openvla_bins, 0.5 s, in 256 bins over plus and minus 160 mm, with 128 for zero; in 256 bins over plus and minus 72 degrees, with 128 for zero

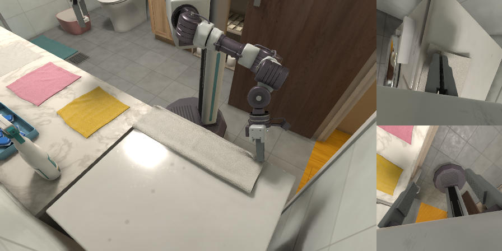R -466 -480 992, 0 63 77, -18 -76 62, 104. L 251 126 770, 9 97 23, -46 24 -85, 3. Camera 1540, 0 -64 -77

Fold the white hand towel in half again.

128 128 128 128 128 128 255 129 120 125 131 129 127 57
